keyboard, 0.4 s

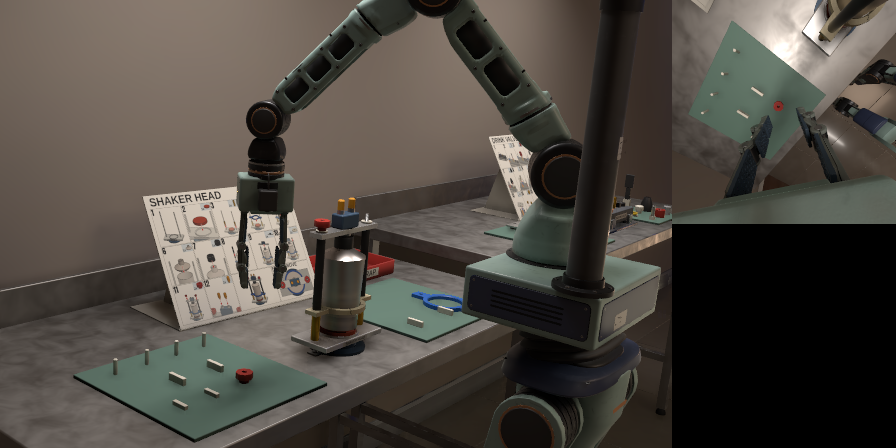R -107 424 1419, 0 100 0, 98 0 20, 46. Base. Camera 619, 1 22 98, 100 -7 0

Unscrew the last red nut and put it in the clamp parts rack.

> d21 r85 w27 i1 e42
